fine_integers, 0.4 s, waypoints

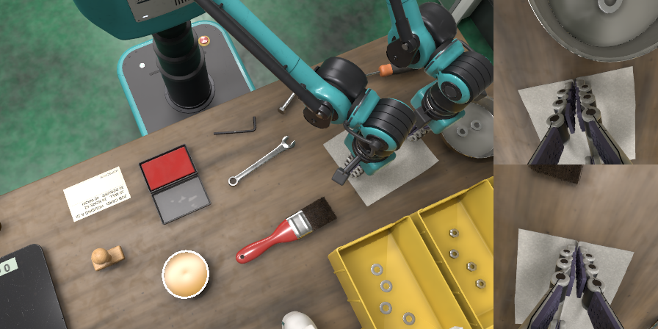R 647 208 19, 0 0 -100, -99 -14 0, 2. L 628 362 19, 0 0 -100, 99 13 0, 2. Camera 794 -92 944, -26 10 -96, 41 91 -1
64743,20778,1898,-23673,20647,-28,165,62754,36229,1897,-20654,-23630,-48,170

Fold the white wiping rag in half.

65199,20579,3398,-23271,20295,-702,41,62753,36234,3397,-20947,-23969,-760,48
